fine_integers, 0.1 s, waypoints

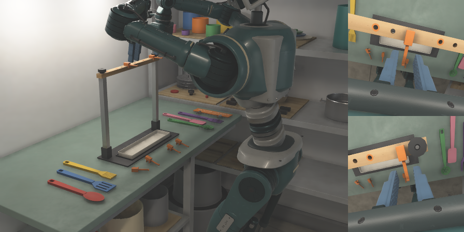R 503 -141 377, 16 0 -99, 2 -100 1, 26. L 500 33 377, 19 -1 -98, 2 -100 1, 26. Base. Camera -462 1265 694, 50 -80 -33, -84 -54 0
50289,-14081,37675,31270,391,2581,2584,49952,3348,37685,31198,312,2962,2584,0,0,0

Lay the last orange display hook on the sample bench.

50609,-14055,35924,31272,343,2825,2584,50215,3390,35731,31203,315,3152,2584,10,-41,0
